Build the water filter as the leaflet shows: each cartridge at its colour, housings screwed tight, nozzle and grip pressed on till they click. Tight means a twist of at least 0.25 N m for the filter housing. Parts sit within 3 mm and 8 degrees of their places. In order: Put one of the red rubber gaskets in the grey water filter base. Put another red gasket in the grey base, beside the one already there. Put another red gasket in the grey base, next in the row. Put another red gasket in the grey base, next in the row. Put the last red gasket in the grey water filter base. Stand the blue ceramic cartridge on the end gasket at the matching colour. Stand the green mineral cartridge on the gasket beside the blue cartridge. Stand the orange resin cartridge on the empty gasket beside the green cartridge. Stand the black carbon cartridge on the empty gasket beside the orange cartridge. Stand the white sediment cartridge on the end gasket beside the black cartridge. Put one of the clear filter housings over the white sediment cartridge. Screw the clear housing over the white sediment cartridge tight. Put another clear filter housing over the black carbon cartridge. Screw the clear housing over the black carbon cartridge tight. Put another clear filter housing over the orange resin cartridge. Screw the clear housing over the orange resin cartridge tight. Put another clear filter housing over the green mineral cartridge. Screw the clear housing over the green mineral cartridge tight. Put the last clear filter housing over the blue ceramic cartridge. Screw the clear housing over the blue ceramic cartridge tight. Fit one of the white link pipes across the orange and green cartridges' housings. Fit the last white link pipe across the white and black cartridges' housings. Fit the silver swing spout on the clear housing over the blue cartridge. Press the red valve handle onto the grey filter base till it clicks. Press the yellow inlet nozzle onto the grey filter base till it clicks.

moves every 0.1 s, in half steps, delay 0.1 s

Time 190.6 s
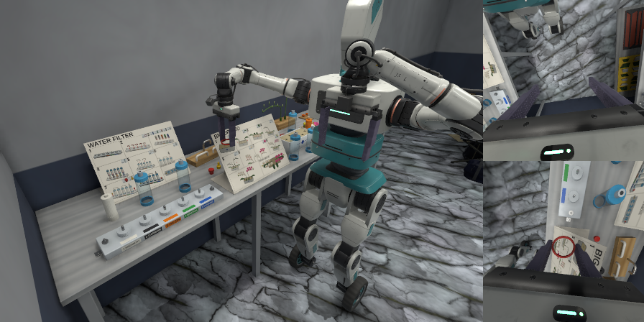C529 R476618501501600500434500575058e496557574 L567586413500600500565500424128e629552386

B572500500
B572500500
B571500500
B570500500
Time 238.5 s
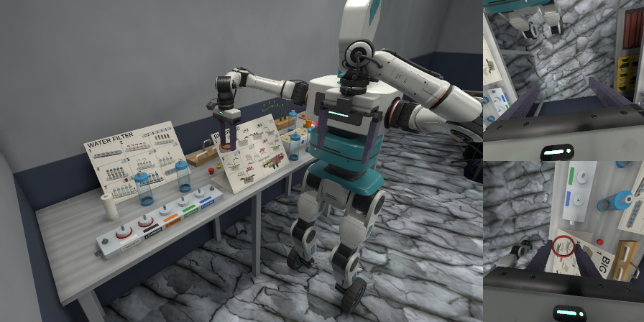C529 R478620495501600501433500574058e489560567 L566586410500600500566500425128e625552382

B564500500
B560500500
B557500499
B553500499
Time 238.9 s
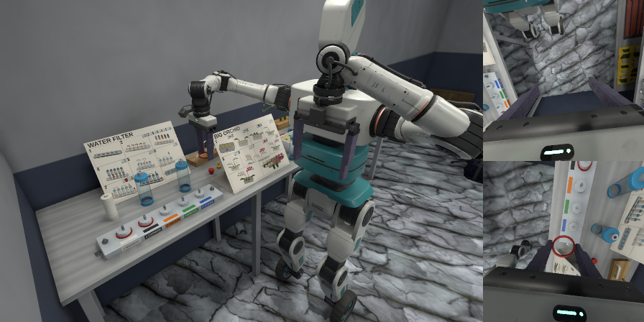C529 R457620477501600501433500574058e468560549 L545586391500600500566500425128e604552363

B550500500
B545500500
B541500500
B536500500
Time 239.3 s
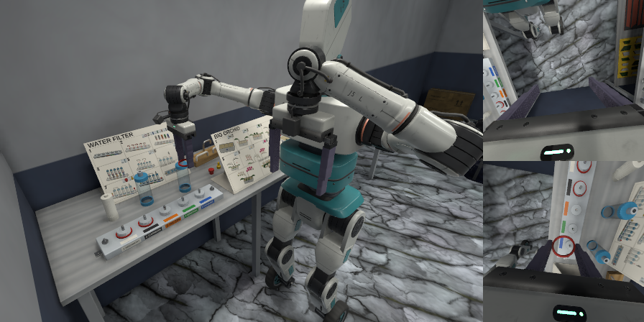C529 R440620462501600501433500574058e453560535 L529586377500600500566500425128e589552350

B531500500
B525500500
B520500500
B515500500
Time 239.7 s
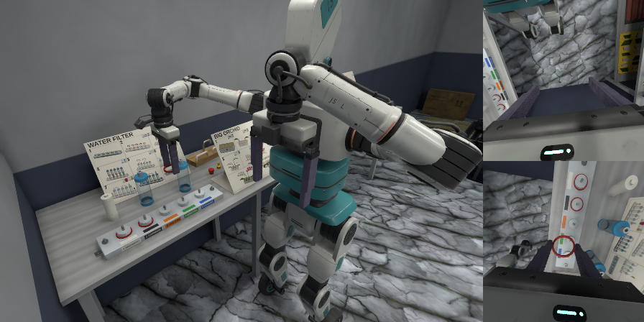C529 R431620454501600501433500574058e444560527 L519586368500600500566500425128e580552342

B510500500
hold
hold
hold
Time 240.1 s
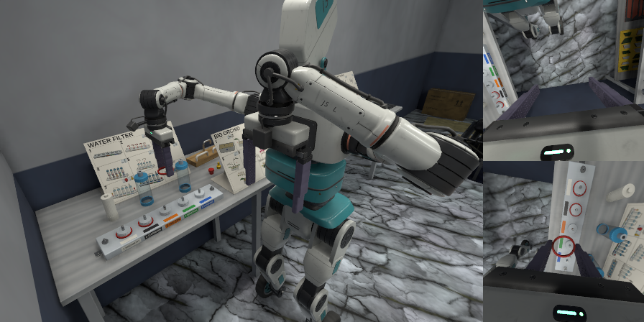C529 R428620451501600501433500574058e442560525 L516586366500600500566500425128e578552340

hold
hold
hold
hold
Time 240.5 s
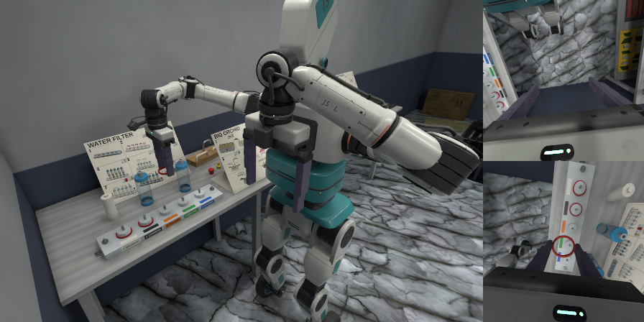C529 R428620452501600501433500574058e442560525 L516586366500600500566500425128e578552340

R492516503
R485536506
R479550509
R475556509
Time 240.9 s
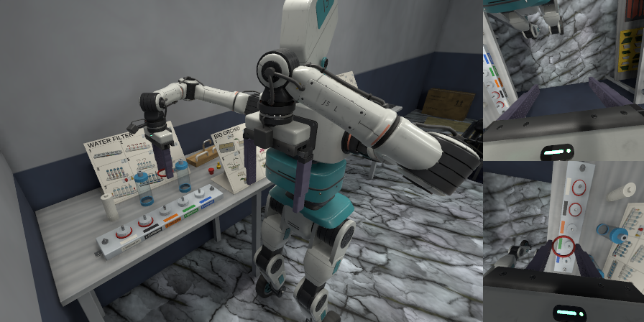C529 R426625452501600501433500574058e442563526 L516586366500600500566500425128e578552340

R473566509
R473574509
R475580509
R479582509
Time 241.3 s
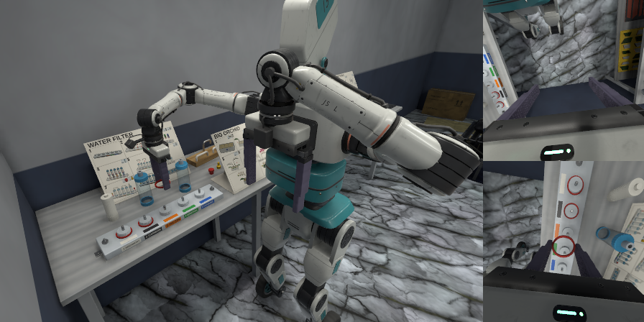C529 R420641455501600501433500574058e441569527 L516586366500600500566500425128e578552340

R487578506e498518498
R494572503e497514494
R498562500
R500552500
